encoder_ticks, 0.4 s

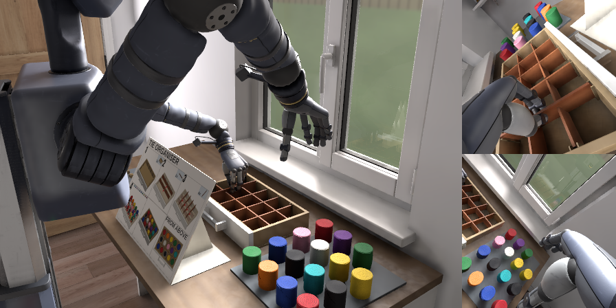R joints -26 146 30 120 109 -27 34, 491 -146 407, 0 0 -100, 87 50 0, 96, tips 15 -12 123, 21 106 124, 4 106 125, -13 107 122, -28 104 102. L joints 53 54 -75 57 127 -64 -97, 530 367 60, 0 -9 -100, -21 97 -9, 0, tips 16 -40 124, 24 -52 126, 7 -53 125, -10 -43 56, -22 -42 51. Torso joints 758. Camera 47 -913 753, 32 87 -38, 93 -36 -2
1754,3706,2386,3415,3291,1738,2431,96,15,-12,123,21,106,124,4,106,125,-13,107,122,-28,104,102,2656,2659,1189,2691,3498,1323,948,0,16,-40,124,24,-52,126,7,-53,125,-10,-43,56,-22,-42,51,758

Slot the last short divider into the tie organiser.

1754,3706,2386,3415,3291,1738,2431,96,15,-12,123,21,106,124,4,106,125,-13,107,122,-28,104,102,2646,2649,1192,2674,3499,1325,935,0,23,-79,100,18,-31,115,4,-32,112,-10,-43,55,-21,-42,51,758
